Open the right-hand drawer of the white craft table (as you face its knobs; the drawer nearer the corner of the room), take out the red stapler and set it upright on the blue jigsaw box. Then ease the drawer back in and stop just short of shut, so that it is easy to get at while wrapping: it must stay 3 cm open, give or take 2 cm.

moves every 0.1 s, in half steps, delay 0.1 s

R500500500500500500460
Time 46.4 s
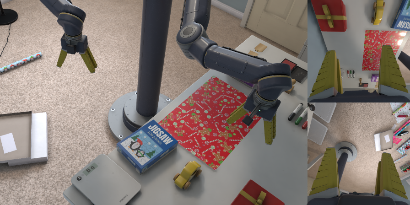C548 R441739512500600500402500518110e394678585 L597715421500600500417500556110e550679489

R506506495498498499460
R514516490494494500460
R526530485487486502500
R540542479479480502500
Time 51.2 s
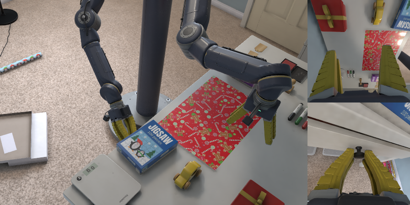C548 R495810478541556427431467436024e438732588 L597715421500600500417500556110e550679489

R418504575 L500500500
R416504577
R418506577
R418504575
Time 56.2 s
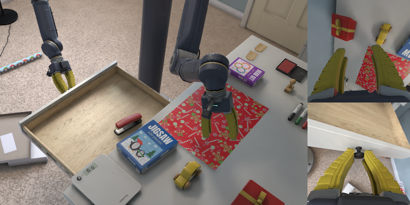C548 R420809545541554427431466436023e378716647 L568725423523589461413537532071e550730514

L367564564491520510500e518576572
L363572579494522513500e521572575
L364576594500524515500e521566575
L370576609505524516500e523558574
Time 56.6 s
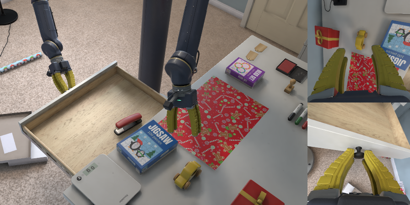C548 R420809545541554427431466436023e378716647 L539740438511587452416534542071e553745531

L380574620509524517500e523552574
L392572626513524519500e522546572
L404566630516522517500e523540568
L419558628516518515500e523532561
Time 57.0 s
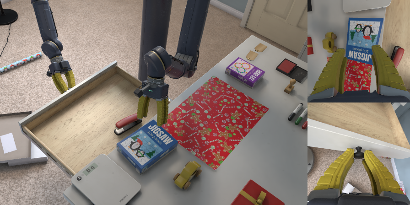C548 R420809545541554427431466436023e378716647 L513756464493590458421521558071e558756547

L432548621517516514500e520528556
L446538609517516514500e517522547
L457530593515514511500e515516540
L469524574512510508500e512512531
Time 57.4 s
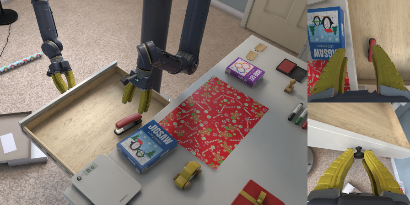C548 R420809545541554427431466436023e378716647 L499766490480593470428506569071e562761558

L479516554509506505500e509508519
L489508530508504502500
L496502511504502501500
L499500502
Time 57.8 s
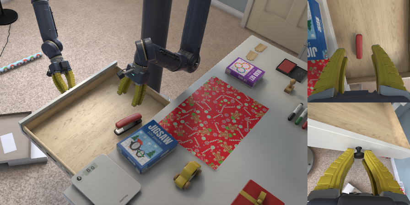C548 R420809545541554427431466436023e378716647 L495769500476594476430500572071e563762561

hold
hold
L501510498
L501520498500502500500
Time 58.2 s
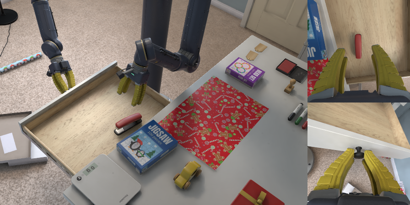C548 R420809545541554427431466436023e378716647 L495769500475594476430500572071e563763562

L501536498
L499550496500504500500e488512545
L499564496500506500500e487512550
L500572494500506500500e484510552
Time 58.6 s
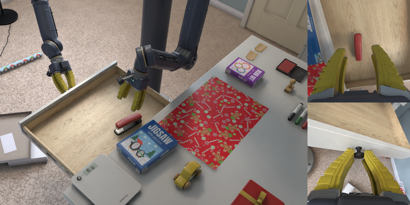C548 R420809545541554427431466436023e378716647 L495780499475594478433500574071e560765571

L501568496e488508546
L505556497498504501500e493506536
L504538499
L502524499498502499500
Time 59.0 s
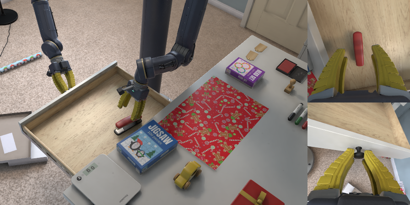C548 R420809545541554427431466436023e378716647 L496792499473594478435499576071e558766578

L501510498
L500502500
hold
hold
L499508502
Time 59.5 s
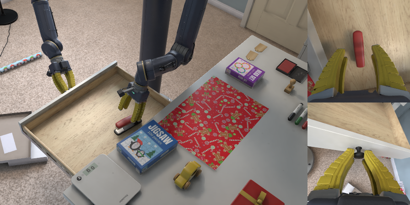C548 R420809545541554427431466436023e378716647 L496794499474594478436500577071e557766579

L499516502500502500500
L498528501
L498540499500502500500e495502515
L500548500e497502518
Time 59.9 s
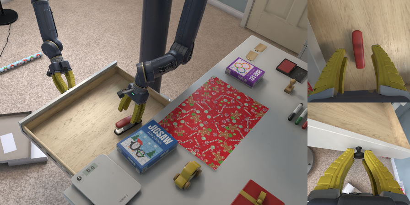C548 R420809545541554427431466436023e378716647 L496798499473594478437500577071e556766582

L502550501e494502519
L501542502
L499534502500500500460
L500524500500500500460
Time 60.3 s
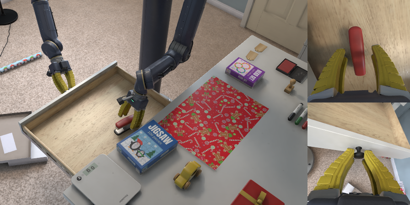C548 R420809545541554427431466436023e378716647 L496809499473594479437499578071e555767585

L499514502498500499460
L499506502
L500502500500500500460
L501500498500500500460
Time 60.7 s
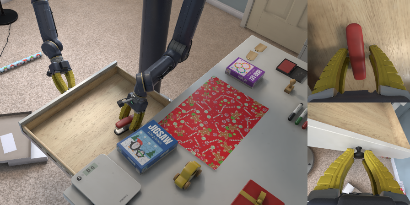C548 R420809545541554427431466436023e378716647 L496811499473594478437500578044e554767586

L500500500500500500462
hold
hold
hold
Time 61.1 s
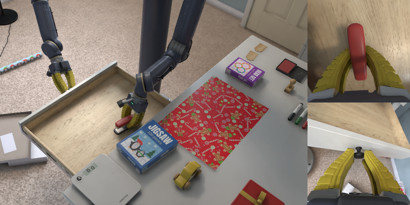C548 R420809545541554427431466436023e378716647 L496811499473594479437500578019e554767586

L501488498
L501472498
L503446497e515500477
L506424495e524498463
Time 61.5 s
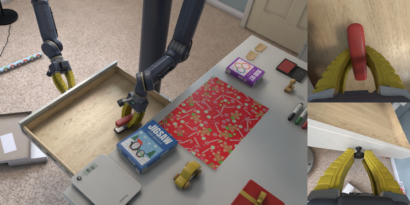C548 R420809545541554427431466436023e378716647 L496805499473594478437500578018e556767585

L505410491e524496449
L504402487e524492436
L508398480e528486421
L511396476e533480407
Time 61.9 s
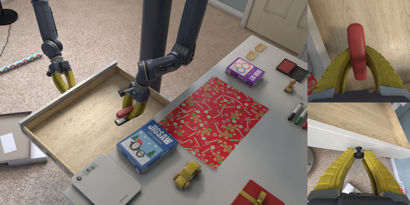C548 R420809545541554427431466436023e378716647 L497787497473594478437500577018e561765572

L511400476e532474401
L508408480e529470404
L505432483e523472425
L502458488e513480452
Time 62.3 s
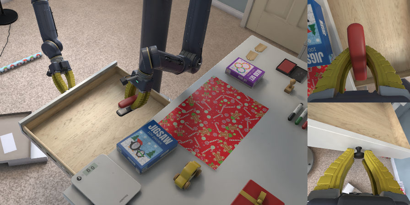C548 R420809545541554427431466436023e378716647 L500767492473594478437500577018e567760553

L500480494e505490476
L499492498500498500500e502496492
hold
hold
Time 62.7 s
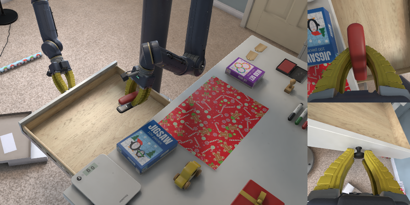C548 R420809545541554427431466436023e378716647 L500763491473594478436500577018e568758551

L504500489
L508498475
L517498453
L525498432500498500500
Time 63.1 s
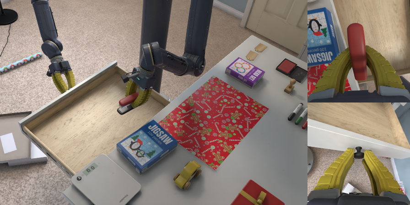C548 R420809545541554427431466436023e378716647 L502763486473594478436500577018e567757548

L530494415500496500500e497480461
L533492406e499476454
L536496402498496499500e480478463
L533502406e461484476
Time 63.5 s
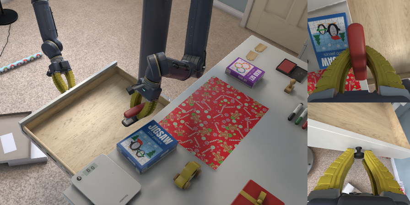C548 R420809545541554427431466436023e378716647 L508763468474594478435499576018e565753540

L530510415498496499500e449486482
L527518427e454486486
L518524449e457492497
L511526470e460498509
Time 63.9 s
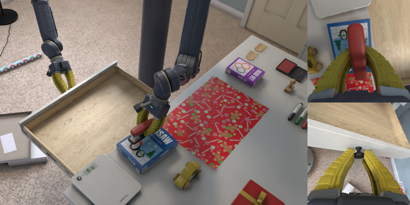C548 R420809545541554427431466436023e378716647 L514766451474594478433499575018e555749536

L505526489
L501522496
L500516500
L499510502
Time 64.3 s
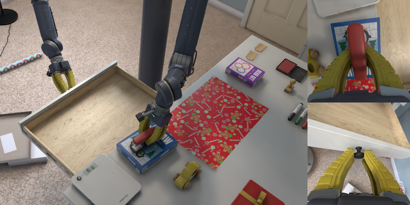C548 R420809545541554427431466436023e378716647 L515772448474594477433500575018e551750538

hold
hold
hold
L500502500500498500540
L500502500500498500540
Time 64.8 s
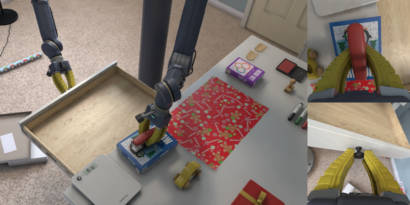C548 R420809545541554427431466436023e378716647 L515772448475594477433500574018e551750538

L499502502499500502540
L499502502499500502540
L500502500500500500540
L498500499500500500528
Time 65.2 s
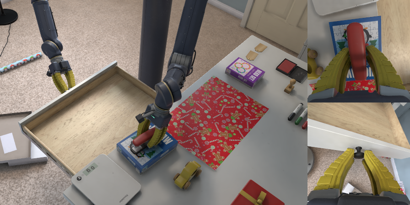C548 R420809545541554427431466436023e378716647 L516772448474594477433500574061e551750539

hold
hold
hold
hold
R503510503 L502492501
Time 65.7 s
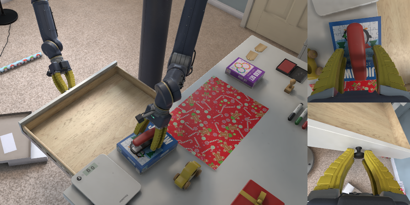C548 R420809545541554427431466436023e378716647 L515772448474594477433499574076e550750539

R512512495 L502482501
R530512478 L504462501
R550512459 L508444502
R571514440 L514424509e549482463
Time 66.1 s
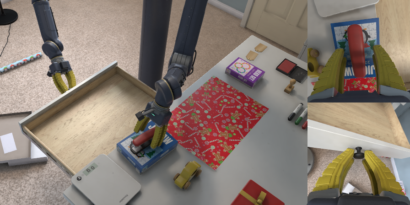C548 R422810542540555427430467437024e380719644 L516766449474594477433500574076e553749536

R582514429 L517412514e564476455
R589514427 L518412516e567472453
R593514428 L516424515e562470456
R591512429 L513446512
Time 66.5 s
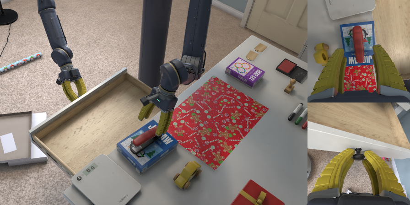C548 R438810528540555427430467437024e389727633 L520748452475594476432501574076e567744527

R591510429 L510466507
R591510429 L505484504
R594510431
R596510431
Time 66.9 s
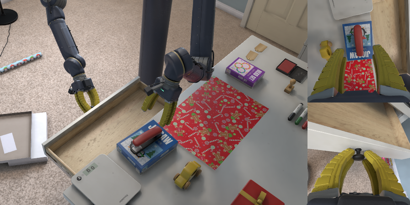C548 R459810510540555427430467437023e402733619 L521741454474594477433500574076e571741524

R595510435
R595510435
R597512436
R595512435
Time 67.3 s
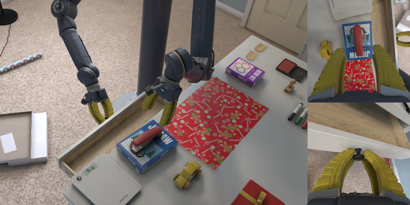C548 R474810496540555427430467437023e418736604 L521741454474594477433500574076e571741524

R593514436
R585512442
R573512451
R562510461
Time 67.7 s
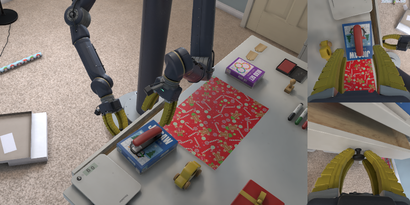C548 R493810479541554427430467437023e436733589 L521741454474594477433500574076e571741524

R554510468
R541510477
R529508486501498504531
R521508494
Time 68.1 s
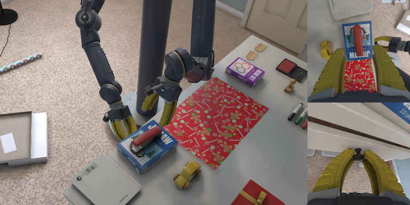C548 R500810473541555427430467437023e447730582 L521741454474594477433500574076e571741524

R515508498
R512506502501496502500
hold
hold
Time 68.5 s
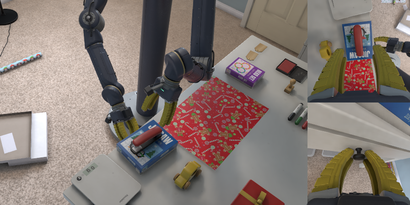C548 R501811472541555427431466436041e448729581 L521742454474594477433500574076e571741524

hold
hold
hold
R501498504
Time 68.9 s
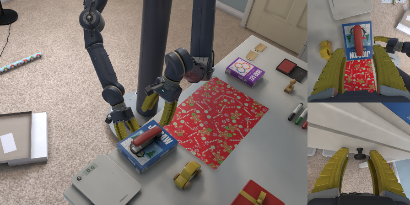C548 R502811473541555428431466436056e449729580 L521742454474594477433499574076e571741524

R497494510
R487484523
R479474535
R471464546
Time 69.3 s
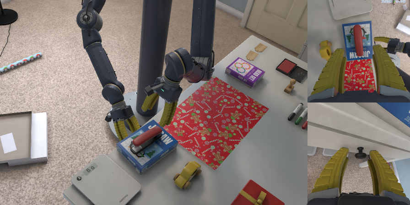C548 R500808476541556428432466435057e440732587 L521742454474594477433499574076e571741524

R469456553
R466454557
R469458553
R479470540
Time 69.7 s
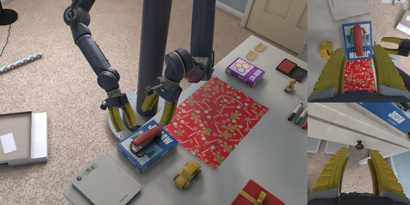C548 R492798489540556427431466436057e423736600 L521742454474594477433499574076e571741524

R486480525
R495490511
hold
hold
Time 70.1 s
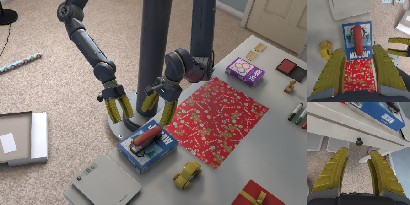C548 R490795493541556427431466436057e419736603 L521742454474594477433499574076e571741524

hold
hold
hold
hold
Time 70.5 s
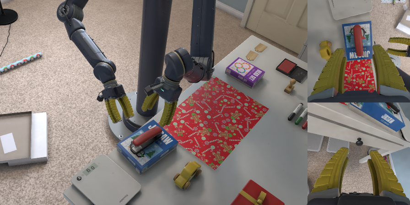C548 R491795492541556427431466436057e419736603 L521742454474594477433499574076e571741524

hold
hold
hold
